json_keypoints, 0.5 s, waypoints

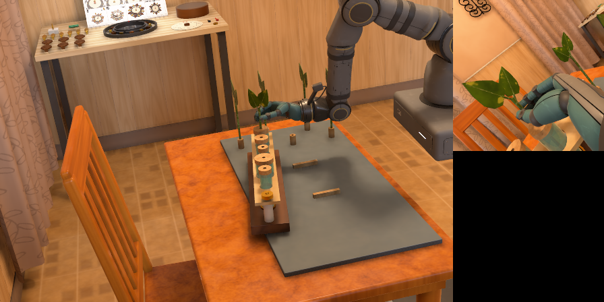R 544 -75 180, 82 58 0, 58 -82 1, 3, tips 13 30 105, 18 46 106, 4 46 105. Base. Camera 752 1483 845, -6 -90 -43, -99 12 -11
{"arm": {"points": [446.4, -144.5, 179.5, 537.6, -65.7, 179.7, 551.1, -84.7, 179.9], "thumb": [12.5, 30.3, 104.8], "index": [17.8, 46.1, 105.5], "middle": [3.8, 46.2, 105.5]}, "base": [0.0, 0.0, 0.000]}

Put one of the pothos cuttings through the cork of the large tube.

{"arm": {"points": [447.0, -144.7, 167.2, 539.3, -67.3, 167.4, 550.8, -83.6, 167.6], "thumb": [12.6, 31.8, 104.4], "index": [17.3, 44.3, 104.4], "middle": [3.9, 44.8, 104.4]}, "base": [0.6, 0.5, 0.000]}
